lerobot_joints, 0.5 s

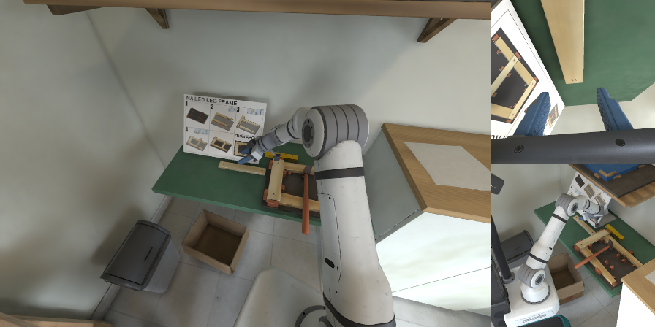R joints -35 46 88 63 49 64, 512 496 905, -20 68 -71, -96 -28 0, 55. Torso joints 477. Base. Head 29 47. Camera -7 189 1508, 60 33 -73, 49 -87 0
{"j1.pos": -34.7, "j2.pos": 46.3, "j3.pos": 88.4, "j4.pos": 62.7, "j5.pos": 49.2, "j6.pos": 63.6, "grip.pos": 50, "t1.pos": 476.8, "forward.pos": 0.0, "left.pos": 0.0, "turn_left.pos": 0.0, "pan.pos": 29.0, "tilt.pos": 47.0}

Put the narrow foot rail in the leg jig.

{"j1.pos": -34.9, "j2.pos": 52.1, "j3.pos": 88.0, "j4.pos": 67.3, "j5.pos": 46.7, "j6.pos": 57.0, "grip.pos": 50, "t1.pos": 476.9, "forward.pos": 0.0, "left.pos": 0.0, "turn_left.pos": 0.0, "pan.pos": 29.2, "tilt.pos": 47.0}
